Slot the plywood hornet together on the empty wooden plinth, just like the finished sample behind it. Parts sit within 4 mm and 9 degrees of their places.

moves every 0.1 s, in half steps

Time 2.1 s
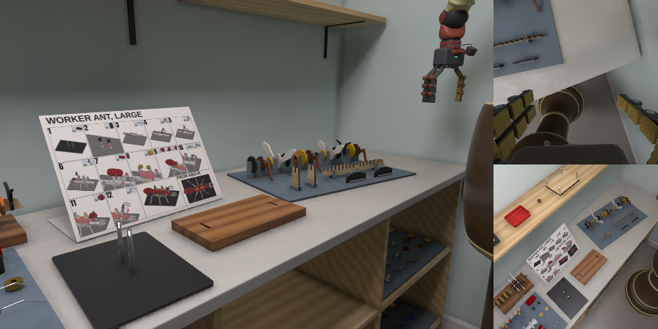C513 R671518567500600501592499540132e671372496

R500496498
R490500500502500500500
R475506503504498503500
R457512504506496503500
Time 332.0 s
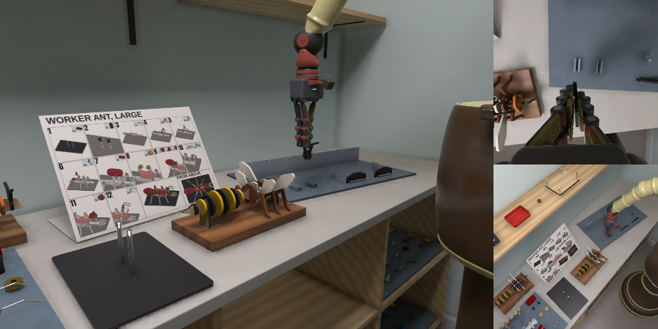C513 R540543508501600502578498562005e596391473

R438494419500492502500
R440494418498492502500
R442494416498492502500
R452498432
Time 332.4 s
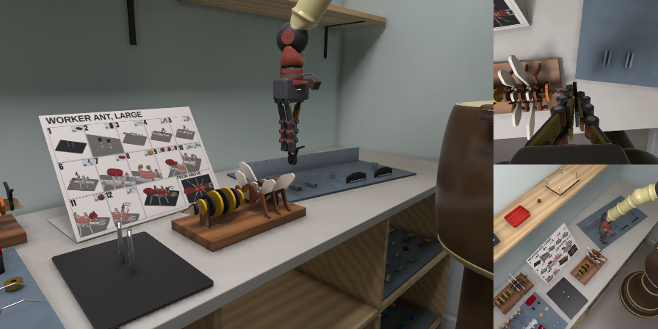C513 R527543490500600502575499567005e589392464

R462500452500496502500
R477508471
R487514481
R494518489
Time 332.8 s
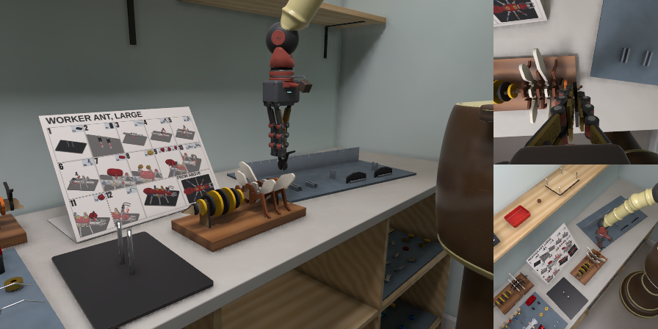C513 R521545483500600501573499568005e585395461

R498518491500498500500
R499514494
R501510496
R502506498
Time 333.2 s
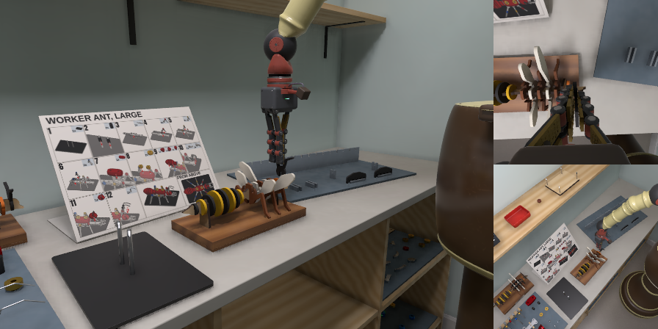C513 R520549482500600501573499569005e583397461

R502504498
Re502514498
hold
hold
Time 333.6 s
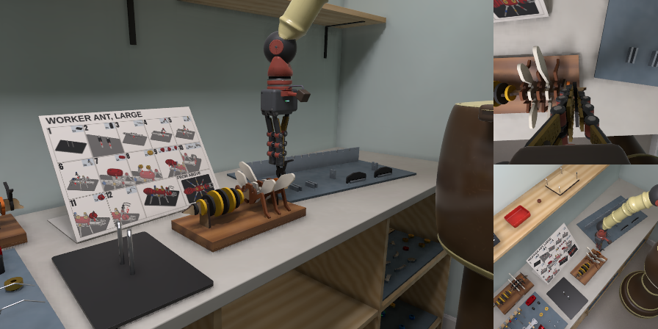C513 R520550482500600501573499569005e583398461

R504496499
hold
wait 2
R504496501
hold
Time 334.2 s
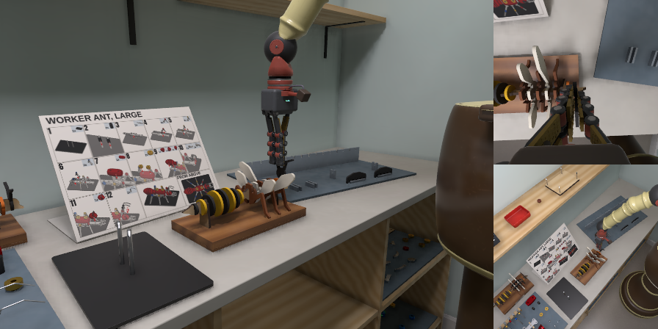C513 R520550482500600501573499569005e583398461

hold
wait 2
R502498498500502500500
R502500498
R502504498
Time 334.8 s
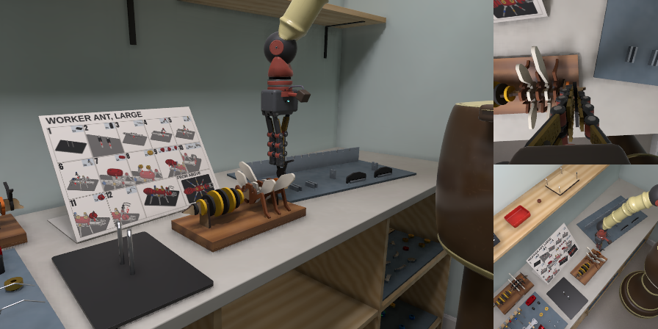C513 R520550482500600501573499568005e583398461

R502506498
R504506499
R504502499
R504502499
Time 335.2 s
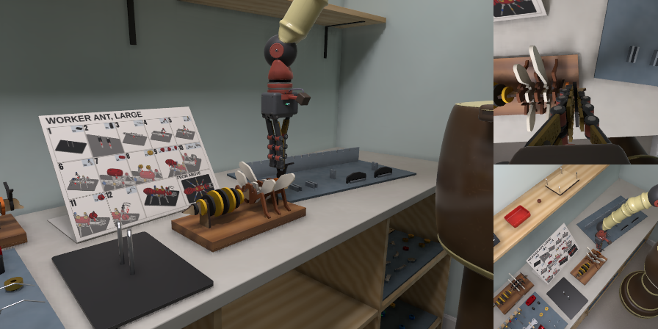C513 R521552482500600501573499568005e582399461

R502502498
R502504498
R502504498
R502504498
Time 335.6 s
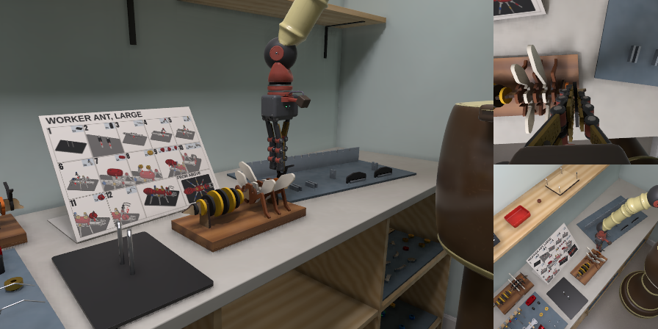C513 R521553482500600501573499568005e582400462

R502504498
R502504500
R504502501
R504500501
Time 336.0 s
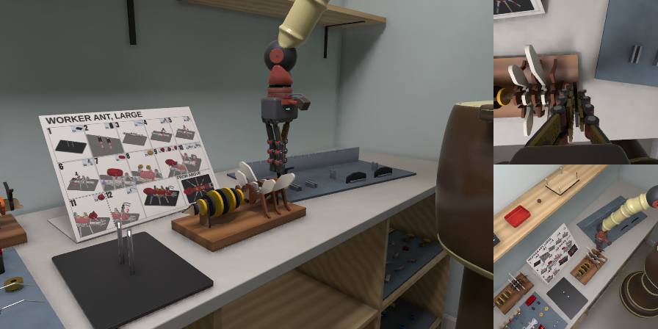C513 R521555482500600501573499568005e581401462

R502502498
R502504498
R502504498
R502502498
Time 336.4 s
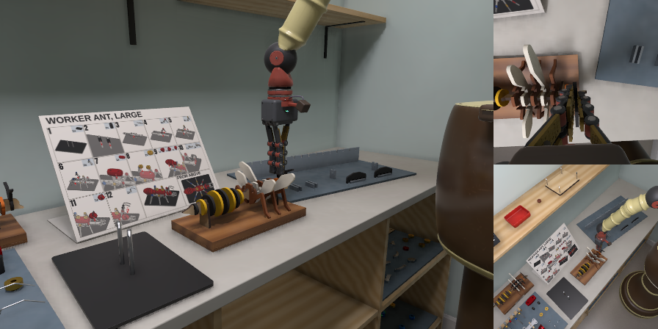C513 R521556482500600501573499568005e580402462

R502502498
R504504499
hold
hold
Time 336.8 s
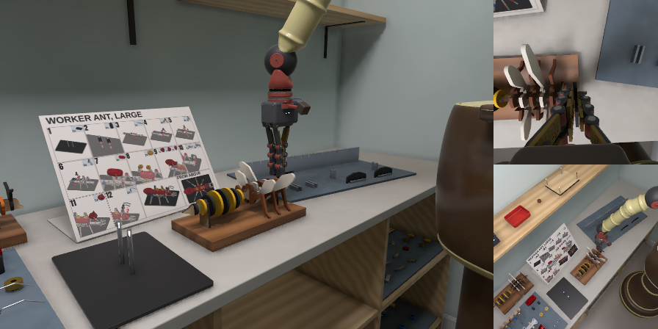C513 R521557482500600501573499568005e580403462

hold
R503496496500500500514
R503498496500500500507
hold
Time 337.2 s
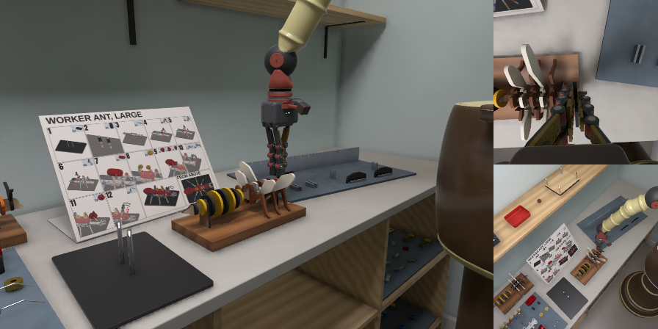C513 R521557482500600501573499568006e580403462

hold
hold
hold
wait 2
R504482501
